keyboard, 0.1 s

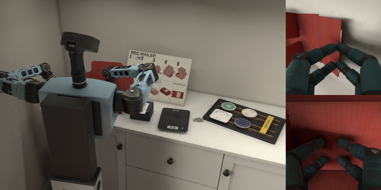R -181 1040 1631, 2 100 0, -99 2 13, 21, tips 19 -23 130, 19 15 129, -19 15 129, -19 -19 130. L -475 1011 1659, 53 85 -7, -84 53 11, 0, tips 18 12 131, 19 -3 128, -19 -2 128, -19 12 131. Base. Camera 1056, 1 51 86, 100 -1 0

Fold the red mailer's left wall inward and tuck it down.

R> z6 thumb 0 1 0 index 0 -1 0 L> d6 r6 l1
